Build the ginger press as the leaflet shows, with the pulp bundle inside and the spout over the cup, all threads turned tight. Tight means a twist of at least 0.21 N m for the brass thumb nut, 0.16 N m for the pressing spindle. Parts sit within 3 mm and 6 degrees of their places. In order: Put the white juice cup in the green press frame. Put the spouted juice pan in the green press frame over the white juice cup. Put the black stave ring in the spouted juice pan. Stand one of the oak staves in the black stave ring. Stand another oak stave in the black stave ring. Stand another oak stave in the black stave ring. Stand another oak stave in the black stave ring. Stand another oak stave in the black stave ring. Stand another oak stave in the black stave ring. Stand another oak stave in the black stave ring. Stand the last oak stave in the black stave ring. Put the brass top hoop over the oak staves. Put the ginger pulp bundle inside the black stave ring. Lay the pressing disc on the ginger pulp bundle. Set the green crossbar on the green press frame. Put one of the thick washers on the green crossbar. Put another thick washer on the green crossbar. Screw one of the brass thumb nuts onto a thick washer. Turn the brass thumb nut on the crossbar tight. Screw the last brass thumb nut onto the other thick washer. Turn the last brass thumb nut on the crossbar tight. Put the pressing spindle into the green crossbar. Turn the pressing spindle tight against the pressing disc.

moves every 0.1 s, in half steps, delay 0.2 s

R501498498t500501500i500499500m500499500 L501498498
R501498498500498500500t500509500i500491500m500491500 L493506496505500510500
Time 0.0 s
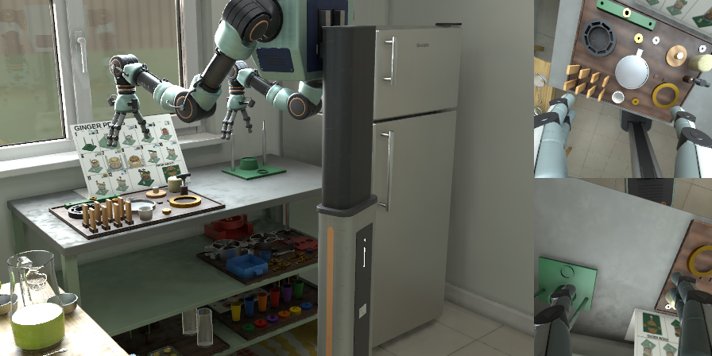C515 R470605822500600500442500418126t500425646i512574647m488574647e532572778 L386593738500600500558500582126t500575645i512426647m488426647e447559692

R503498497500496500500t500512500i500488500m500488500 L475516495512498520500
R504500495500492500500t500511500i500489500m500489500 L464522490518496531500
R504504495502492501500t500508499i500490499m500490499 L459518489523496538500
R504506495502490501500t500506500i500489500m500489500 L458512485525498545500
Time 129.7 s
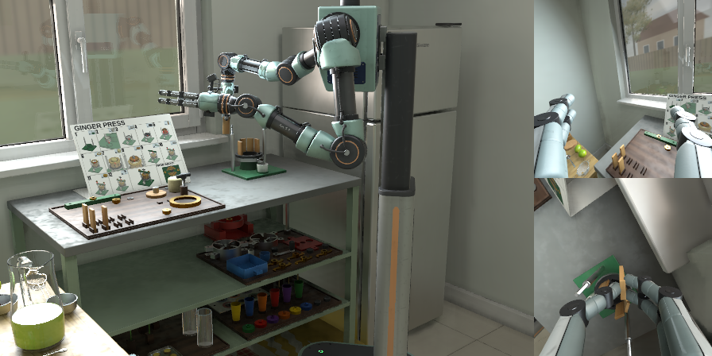C515 R454600893493600500484499599002t500490645i512509646m488509646e523548847 L429556701403492523522518596126t500575645i512426647m488426647e556589665

hold
hold
hold
hold
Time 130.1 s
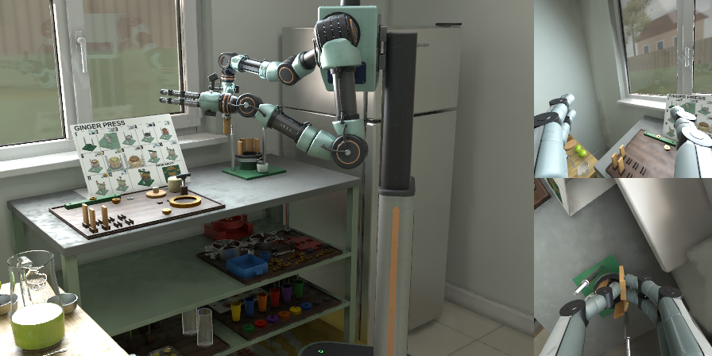C515 R454600894493600500484499599002t500490645i512509646m488509646e523548848 L430555702403491523522518596126t500575645i512426647m488426647e557589666

R510508495503472500500
R519518493504444498500
R527530489504420498500
R527532486504410498500
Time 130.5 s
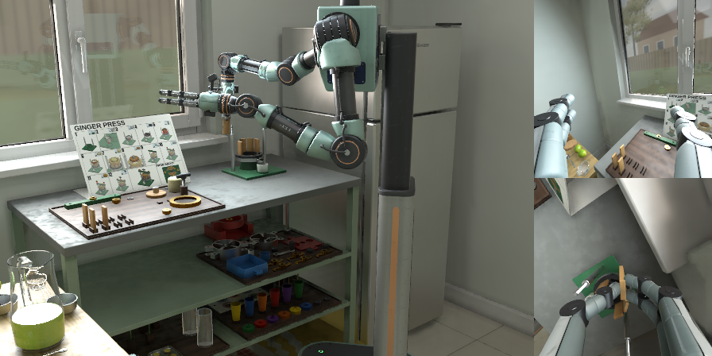C515 R454600894493600500483498598002t500490645i512509646m488509646e524549848 L429555701403492523522518596126t500575645i512426647m488426647e557589666

R529538485504404498500
R529538485506402500500
R526538488506412500500
R525538489504424498500
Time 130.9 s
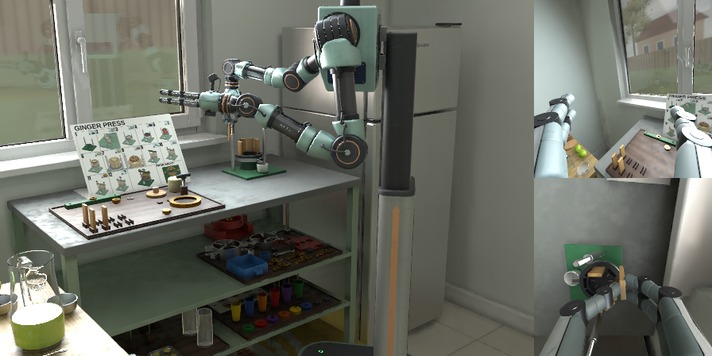C515 R459608891495600500425496567002t500490645i512509646m488509646e529555847 L429555701403491523522518596126t500575645i512426647m488426647e557589665

R518534491503446497500
R512528495501464498500
R507516495500482500500
hold
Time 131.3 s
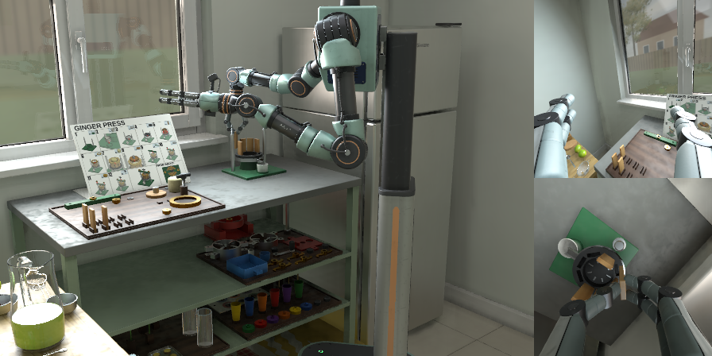C515 R464616889496600500402496520002t500490645i512509646m488509646e534560847 L429555701403491523522518596126t500575645i512426647m488426647e557589665

R501496498502500501500
hold
hold
hold
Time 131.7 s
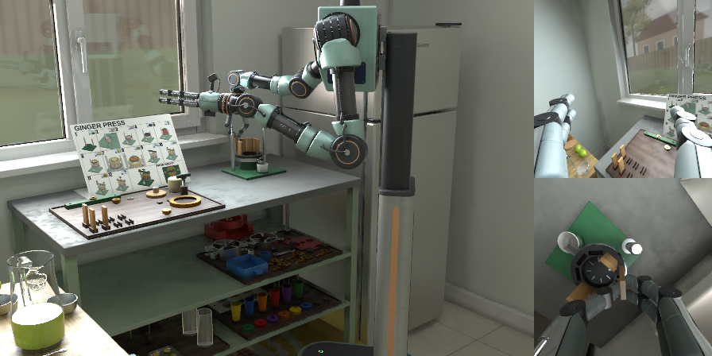C515 R464619889496600500401496512002t500490645i512509646m488509646e535561847 L429555701403492523522518596126t500575645i512426647m488426647e557589666

R507500498
R510504498
R511506499
R511506499497500500500
